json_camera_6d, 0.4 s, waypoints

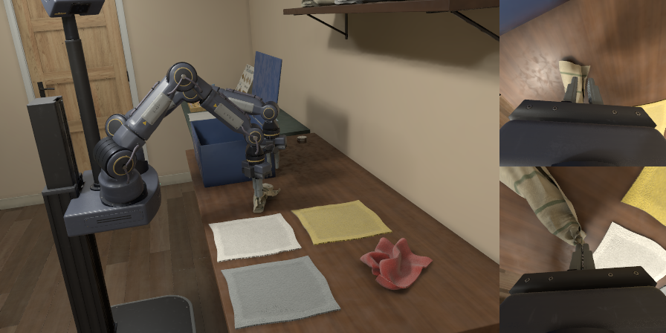R 32 97 1623, 9 94 34, 67 20 -72, 2. L 96 -5 1792, 8 94 33, 97 0 -24, 19. Base. Camera 711, -8 -94 -33
{"right": {"position": [0.032, 0.097, 1.623], "rotation": [0.738, -0.288, 0.610, 0.669, 0.195, -0.717], "gripper": 0.002}, "left": {"position": [0.096, -0.005, 1.792], "rotation": [0.230, -0.340, 0.912, 0.970, 0.005, -0.243], "gripper": 0.019}, "base": [0.000, 0.000, 0.000]}

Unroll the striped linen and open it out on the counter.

{"right": {"position": [0.032, 0.097, 1.623], "rotation": [0.738, -0.287, 0.610, 0.669, 0.195, -0.717], "gripper": 0.002}, "left": {"position": [0.111, 0.007, 1.794], "rotation": [0.228, -0.340, 0.912, 0.970, -0.001, -0.243], "gripper": 0.019}, "base": [0.000, 0.000, 0.000]}
